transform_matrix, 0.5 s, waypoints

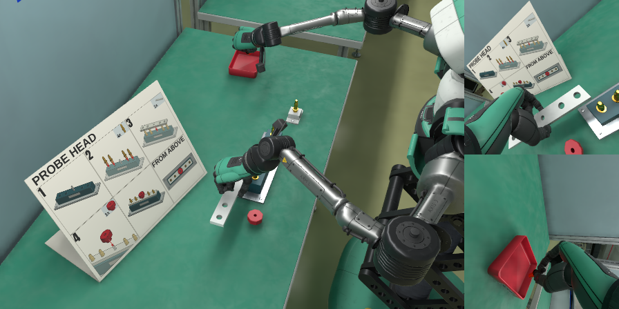R 728 -282 72, 9 -68 -73, 99 14 -1, 0, tips 16 37 124, 16 58 125, 7 45 63, -10 43 56, -22 42 51. L 513 350 109, 0 0 -100, -100 -7 0, 17, tips 14 -24 124, 15 -67 125, 7 -45 63, -10 -43 56, -22 -42 51. Base. Camera 203 1074 1036, 28 -64 -71, -92 -40 0
right matrix: -0.106 0.990 0.090 0.728 0.720 0.139 -0.680 -0.282 -0.686 -0.007 -0.728 0.072; gripper: 0.000; thumb: 0.016 0.037 0.124; index: 0.016 0.058 0.125; middle: 0.007 0.045 0.063; ring: -0.010 0.043 0.056; little: -0.022 0.042 0.051
left matrix: 0.066 -0.998 0.003 0.513 -0.998 -0.066 0.005 0.350 -0.005 -0.003 -1.000 0.109; gripper: 0.017; thumb: 0.014 -0.024 0.124; index: 0.015 -0.067 0.125; middle: 0.007 -0.045 0.063; ring: -0.010 -0.043 0.056; little: -0.022 -0.042 0.051
base: 0.000 0.000 0.000

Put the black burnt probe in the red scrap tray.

right matrix: -0.098 0.991 0.093 0.727 0.700 0.135 -0.701 -0.281 -0.707 -0.004 -0.707 0.054; thumb: 0.018 0.053 0.118; index: 0.019 0.041 0.118
left matrix: 0.066 -0.998 0.003 0.513 -0.998 -0.066 0.005 0.350 -0.005 -0.003 -1.000 0.110; gripper: 0.002; thumb: 0.016 -0.045 0.118; index: 0.018 -0.048 0.119; ring: -0.011 -0.043 0.055
